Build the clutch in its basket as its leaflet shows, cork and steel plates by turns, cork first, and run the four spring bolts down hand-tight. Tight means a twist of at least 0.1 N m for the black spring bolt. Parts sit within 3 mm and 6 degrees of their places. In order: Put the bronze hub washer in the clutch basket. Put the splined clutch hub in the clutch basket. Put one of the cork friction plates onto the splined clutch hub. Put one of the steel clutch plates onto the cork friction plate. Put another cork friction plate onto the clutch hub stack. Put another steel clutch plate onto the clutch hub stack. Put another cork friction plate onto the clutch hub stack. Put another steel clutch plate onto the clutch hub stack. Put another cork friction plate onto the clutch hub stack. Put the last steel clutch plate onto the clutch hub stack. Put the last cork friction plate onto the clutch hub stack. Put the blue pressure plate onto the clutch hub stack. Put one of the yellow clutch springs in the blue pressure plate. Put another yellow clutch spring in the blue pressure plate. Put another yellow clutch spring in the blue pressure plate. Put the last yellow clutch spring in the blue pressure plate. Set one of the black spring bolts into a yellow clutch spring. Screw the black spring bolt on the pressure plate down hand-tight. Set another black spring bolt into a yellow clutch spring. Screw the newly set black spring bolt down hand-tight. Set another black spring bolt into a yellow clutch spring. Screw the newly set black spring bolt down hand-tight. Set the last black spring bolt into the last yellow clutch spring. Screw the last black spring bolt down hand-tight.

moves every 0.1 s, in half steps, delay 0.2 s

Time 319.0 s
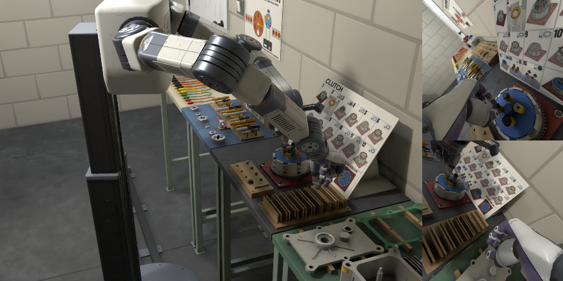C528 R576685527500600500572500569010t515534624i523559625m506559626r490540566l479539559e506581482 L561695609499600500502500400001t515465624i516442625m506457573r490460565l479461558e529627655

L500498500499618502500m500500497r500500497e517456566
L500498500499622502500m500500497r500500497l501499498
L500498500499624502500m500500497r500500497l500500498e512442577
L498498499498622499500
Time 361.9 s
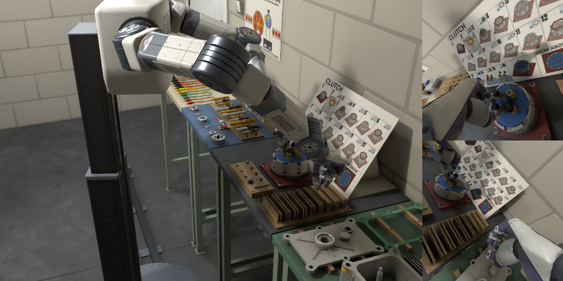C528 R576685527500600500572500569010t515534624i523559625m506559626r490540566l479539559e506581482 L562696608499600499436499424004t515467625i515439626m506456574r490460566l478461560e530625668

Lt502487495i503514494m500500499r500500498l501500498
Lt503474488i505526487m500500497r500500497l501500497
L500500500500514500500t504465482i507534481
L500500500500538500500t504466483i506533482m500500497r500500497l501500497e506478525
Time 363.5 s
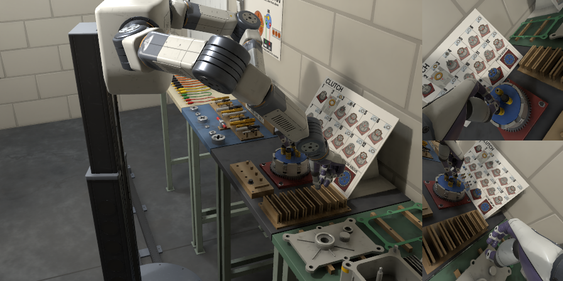C528 R576684527500600500572500569010t515534624i523559625m506559626r490540566l479539559e506581482 L562695608499600500400499504000t524450620i516446624m506456566r490460559l479460553e530613685

Lt494504500i502509497
Lt494511501i501503498m500500499
Lt493519503i499495500m500500501
Lt493521503i499492500
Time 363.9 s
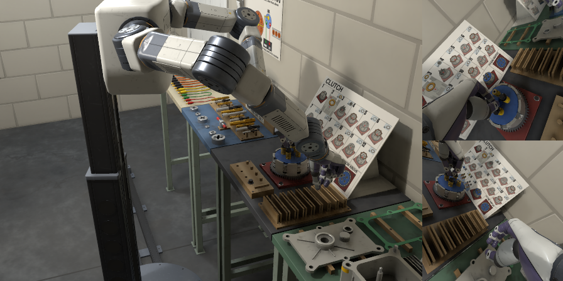C528 R576685527500600500572500569010t515534624i523559625m506559626r490540566l479539559e506581482 L562695608499600500402499519000t522450621i516442626m506456573r490460566l479461559e530611688

Lt491524504
Lt491524504
Lt494514501
L501502503500498500500t500501500
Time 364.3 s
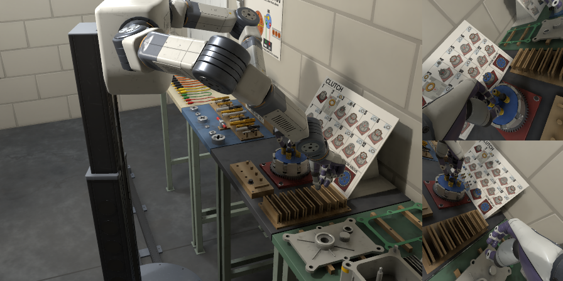C528 R576685527500600500572500569010t515534624i523559625m506559626r490540566l479539559e506581482 L562695608499600500402499518005t518467623i515436625m506456574r490460566l479461559e530611688

Lt502495500
L501500498500476500500e505504484
L501498498500438500500t501496500
L500500500502408501500
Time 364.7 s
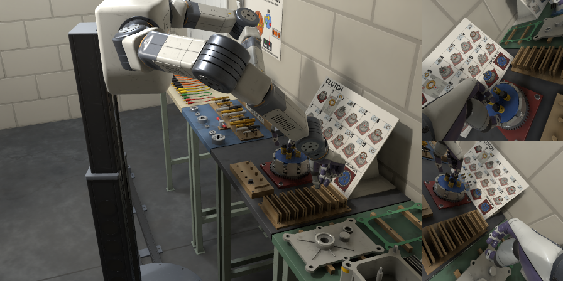C528 R576684528500600500572500569010t515534624i523559625m506559626r490540566l479539559e506581482 L562696609499600500402499517015t514476624i515435625m506456574r490460566l479461559e530612689

L498502499502394501500e504552423
L500500500503390499500t500495500i500504500
L501500498503390499500e498544417
L498500499503410499500t500495500
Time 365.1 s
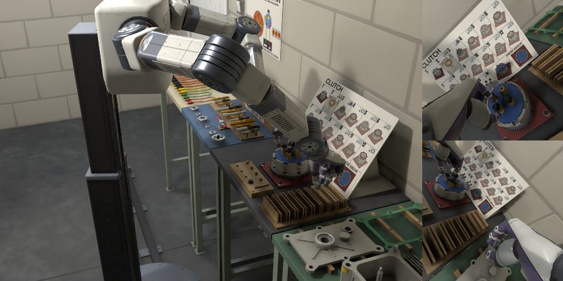C528 R576684527500600500572500569010t515534624i523559625m506559626r490540566l479539559e506581482 L562696609498600499406498465012t515472624i515435625m506456574r490460566l479461559e530619679

L497500501502450501500t500495500i500504500
L498500503502482501500t500495500i500504500
Lt500495500i500499500
Lt500494498i501505498
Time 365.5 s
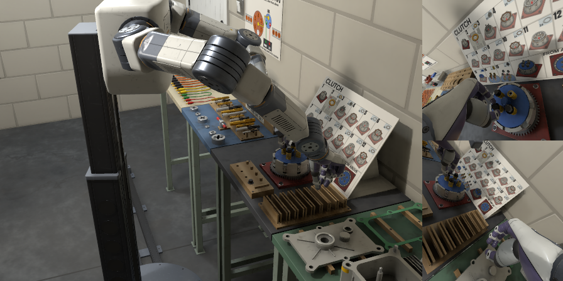C528 R576685527500600500572500569010t515534624i523559625m506559626r490540566l479539559e506581482 L562696609499600499441499420004t515467624i515439625m506456574r490460566l479461559e530626667

Lt502481493i503518493m500500497r500500498l500500498
L500500500500514500500t503470486i505530486r500500497
L502500501500540500500t504467483i507532483m500500497l501500497
L502500501498560499500m500500497r500500497
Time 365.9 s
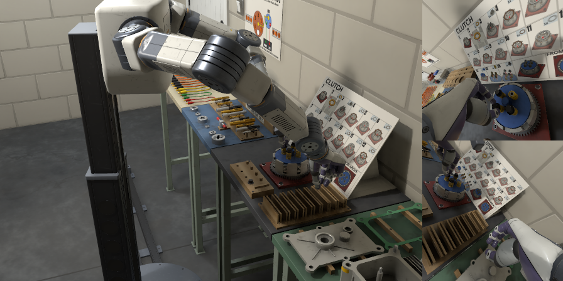C528 R576684527500600500572500569010t515534624i523559625m506559626r490540566l479539559e506581482 L561696609499600499442499419001t515464624i516441625m506456574r490460565l479461559e530626666

L502498501498564499500m500500497r500500497l501499498e506468545
L503498499498562499500t501468484m500500497l500500498
L504500498500560500500m500500497r500500497l500500498
L502500497499558502500
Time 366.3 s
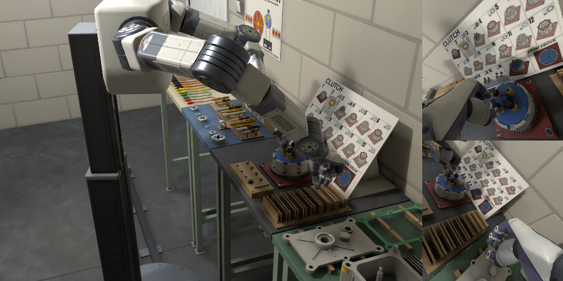C528 R575684528500600500572500569010t515534624i523559625m506559626r490540566l479539559e506581482 L561696609499600500419499442000t520463624i516442625m506456570r490460562l479460556e530622673

L502500497497556501500t495469484m500500497r500499497l500499498e499472541
L502500497497554501500
L500500496498552499500t492469484i506532483m500500497l500499498
L493502503499546502500t497483490i505525486m500500497r500499499l500499498
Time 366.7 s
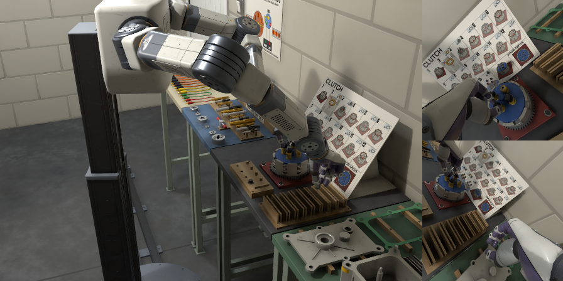C528 R575684528500600500572500569010t515534624i523559625m506559626r490540566l479539559e506581482 L561696609498600500403498477000t524462624i516442625m506456567r490460559l479460554e530617681

L492500505499544502500m500499498e497476528
L493502503499534502500t492509505i499493502m500501510r500501509l501502508
Lt491509506i499493502
L495504501t491523506i499489502
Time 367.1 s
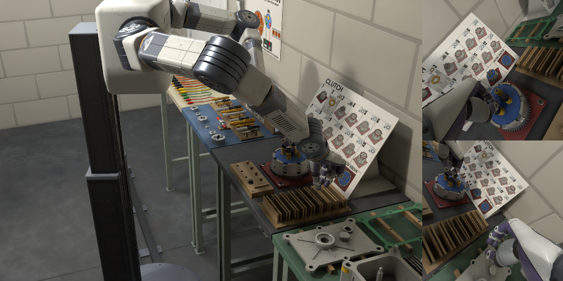C528 R576685527500600500572500569010t515534624i523559625m506559626r490540566l479539559e506581482 L562695609499600500401499510000t524449619i517447623m507455563r490459557l478459551e530612687

Lt490526504l500500502
Lt490530504
Lt489530504
Lt488531504
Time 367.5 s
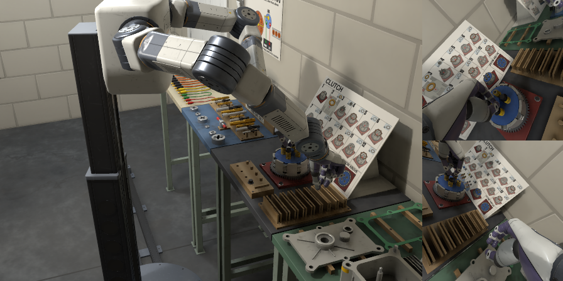C528 R576685527500600500572500569010t515534624i523559625m506559626r490540566l479539559e506581482 L562695608499600499402499518000t522454621i516436626m507457574r490460566l479461560e530611689

Lt489526502
L499500502500498500500t500499500
Lt504488500
Lt505486500
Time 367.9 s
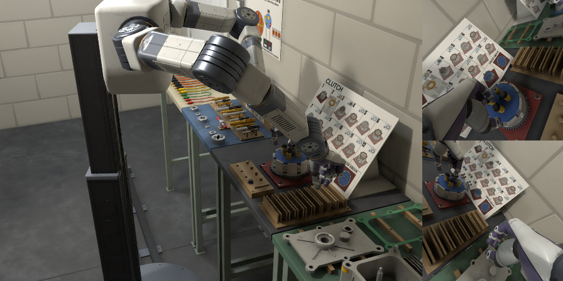C528 R575684528500600500572500569010t515534624i523559625m506559626r490540566l479539559e506581482 L561696609498600500402498518024t510485624i516435626m507457574r490460566l479461560e530611689

hold
Lt502496500
L499500502500478500500
L499500502500438500500e505530461
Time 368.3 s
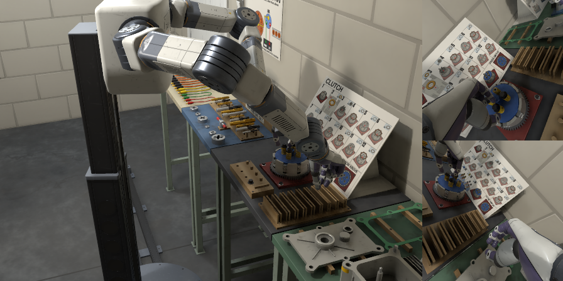C528 R576685527500600500572500569010t515534624i523559625m506559626r490540566l479539559e506581482 L562696609498600500402498517013t514474625i516435626m507457574r490460566l479461560e530611689

L498502499500406500500
L502500497503394499500e505552421
L501500498503392499500t500495500i500506500e502548418
L500500500503390499500
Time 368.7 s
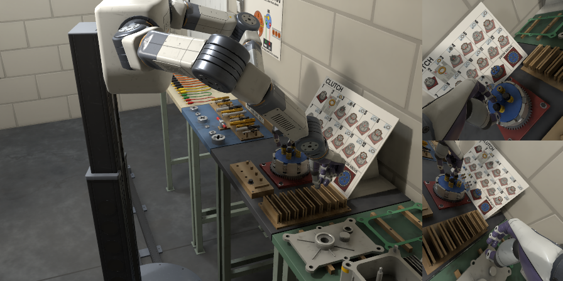C528 R576684528500600500572500569010t515534624i523559625m506559626r490540566l479539559e506581482 L561696609498600499402498482011t515472625i516435626m507457574r490460566l479461560e530616683

L499500502503412499500t500495500i500506500
L498500499502452501500t500495500i501506500
L500500500502484501500t500495500i500501500
L500500500500496500500t500498499i500503499
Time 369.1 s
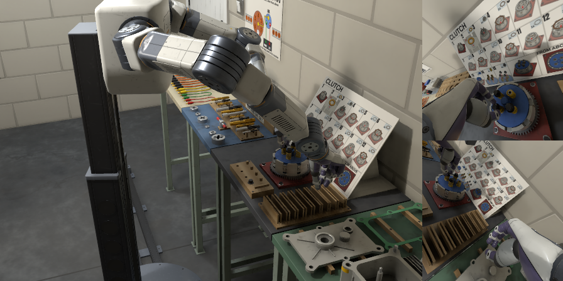C528 R576685527500600500572500569010t515534624i523559625m506559626r490540566l479539559e506581482 L562696609499600499436499423004t515467625i516440626m507457574r490460566l479461560e529626668

Lt501487495i502515494m500500499r500500499l500500499
Lt503475489i505528487m500500497r500500497l500500497
L500500500500514500500t504466483i507535481
L500500500500540500500m500500497r500500497l501500497e506480525
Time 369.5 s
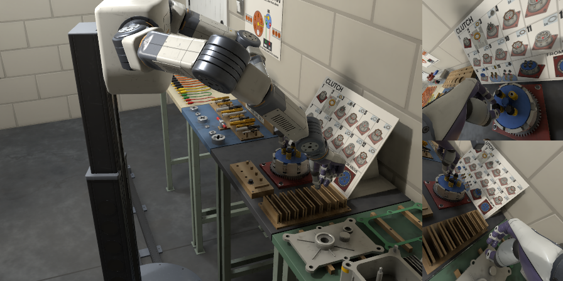C528 R576684527500600500572500569010t515534624i523559625m506559626r490540566l479539559e506581482 L562696609499600499442499419001t515465624i516441626m507457574r490460566l479461559e529627666

L501500498500560500500m500500497r500500497l501499497
L501500498500566500500m500500497
L501500498497562501500t501468484m500500497r500500497l500500498e504470544
L502500497497560501500m500500497r500500497l500500498
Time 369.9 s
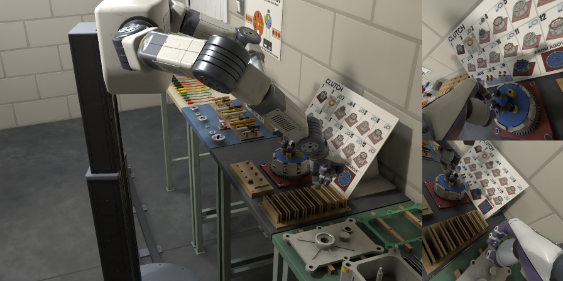C528 R575684527500600500572500569010t515534624i523559625m506559626r490540566l479539559e506581482 L561696609499600500425499433000t518464624i516443625m507456570r491460562l479461556e530624671

L502500497497558501500
L501500494498556499500t496468484m500500497r499499498l500499498
L501500494498554499500e499472537
L495502504501550503500t497480489m500500497r500499499
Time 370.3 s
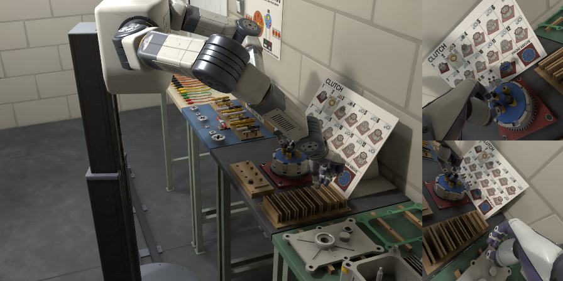C528 R575684528500600500572500569010t515534624i523559625m506559626r490540566l479539559e506581482 L561696610499600500405499468000t523463624i516443625m507456567r491460559l479460553e530618679

L492500505499548502500m500499498r500499499l500499499
L492500505499544502500t492508505i499495502m499500510r500500509l500501508
L493502503499534502500t491508505
Lt491507505
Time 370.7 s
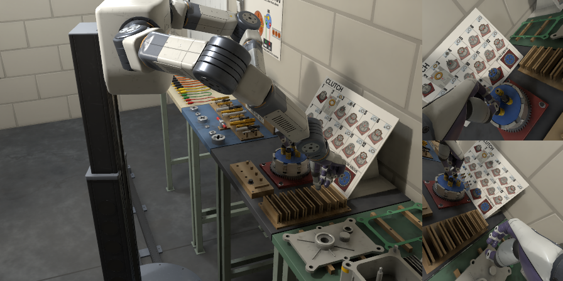C528 R576685527500600500572500569010t515534624i523559625m506559626r490540566l479539559e506581482 L563695608499600500400499503000t524451619i517448624m507456564r490459557l479459552e530613686

Lt490524504i499491500m500500502r500500502l500500502
Lt489529503m500500501
Lt488533502
L494508510502496501500t488532502
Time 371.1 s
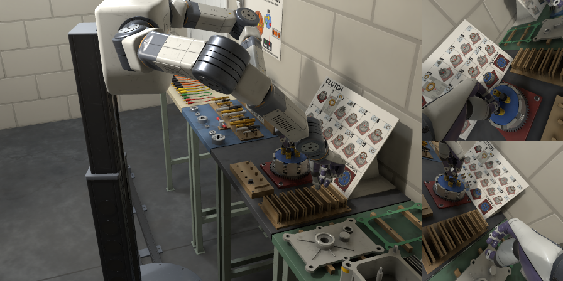C528 R576685527500600500572500569010t515534624i523559625m506559626r490540566l479539559e506581482 L562695608499600500402499518000t522451622i516441626m506456574r490459566l478461560e530612689

Lt495512500
Lt502495501
Lt504489501
Lt504489500
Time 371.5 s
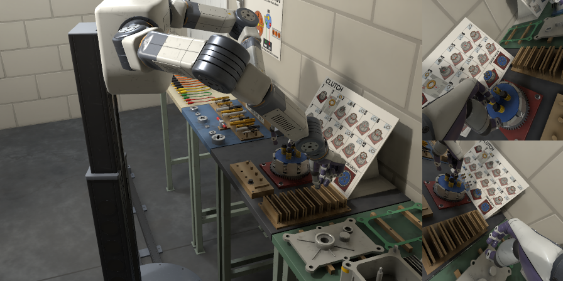C528 R576684528500600500572500569010t515534624i523559625m506559626r490540566l479539559e506581482 L561696609498600500401498517024t510484624i515435626m506456575r490460566l478461560e529612689

hold
L500500500500478500500e505504484
L500500500500440500500
L500500500500408500500e508540435
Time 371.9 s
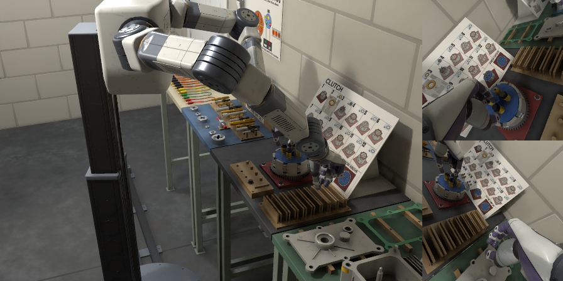C528 R576685527500600500572500569010t515534624i523559625m506559626r490540566l479539559e506581482 L562696609498600500401498517012t514473624i515435626m506456575r490460566l478461560e529612689

L501502498502394501500
L501500498503392499500t500497501i500507500
L498500499503390499500e496550416
L497500501503412499500t500496500i501507499
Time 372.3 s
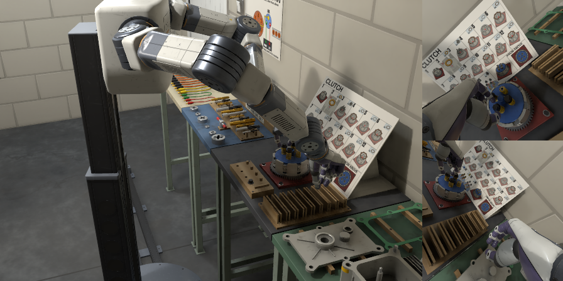C528 R576684527500600500572500569010t515534624i523559625m506559626r490540566l479539559e506581482 L562696609498600499406498466011t515472624i515435626m506456575r490460566l478461560e530618679

L498500499502450501500t500494500i501507500
L498502499502482501500t500494499i500502499
Lt500495500
Lt501493498i502511497m500500499
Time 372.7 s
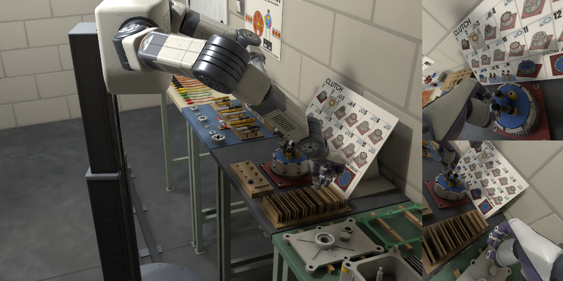C528 R576685527500600500572500569010t515534624i523559625m506559626r490540566l479539559e506581482 L562696609499600499440499420004t515468625i516441626m506456575r490460566l478461560e530626667

L498500499t502481493i504525491m500500497r500500497l501500498
L498500499500514500500t504470486i507536483
L499500497500538500500t504467483i507538478m500500497r500500497l501500497
L499500497497558501500t503466483m500500497r500500497
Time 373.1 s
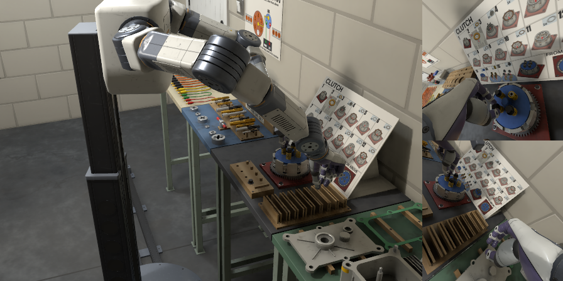C528 R576684527500600500572500569010t515534624i523559625m506559626r490540566l479539559e506581482 L562696609499600500442499419001t515465625i517442627m506456574r490460566l479461559e529626666

L499500497497566501500i507537479m500500497r500500497l500500498e506468548
L499500497497566501500m500500497r500500497l500500498
L500500496500562500500m500500497r500500497l500500498
L499500495499560502500
